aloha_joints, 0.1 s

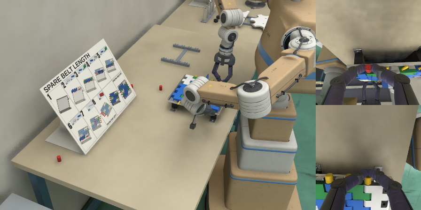R joints 102 -11 -105 107 -70 5 44, 257 -6 922, 0 2 -100, -95 30 0, 0, tips 0 -8 146, 0 4 147. L joints 80 58 -96 96 -59 35 -66, 331 234 922, -21 -68 -70, 95 -30 0, 7, tips 0 12 145, 0 -11 146. Torso joints 529. Base. Camera 384 1375 1830, 10 -78 -61, -99 -12 0
[1.402, 1.005, -1.669, 1.670, -1.024, 0.612, -1.143, 0.05, 0.000, 0.012, 0.145, 0.000, -0.011, 0.146, 1.786, -0.188, -1.833, 1.863, -1.214, 0.089, 0.776, 0.00, 0.000, -0.008, 0.146, 0.000, 0.004, 0.147, 0.529, 0.000, 0.000, 0.000]

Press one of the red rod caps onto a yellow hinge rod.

[1.398, 1.001, -1.666, 1.675, -1.019, 0.606, -1.136, 0.00, 0.000, -0.004, 0.138, 0.000, 0.012, 0.135, 1.786, -0.189, -1.834, 1.861, -1.213, 0.089, 0.776, 0.00, 0.000, -0.001, 0.143, 0.000, -0.006, 0.142, 0.529, 0.000, 0.000, 0.000]
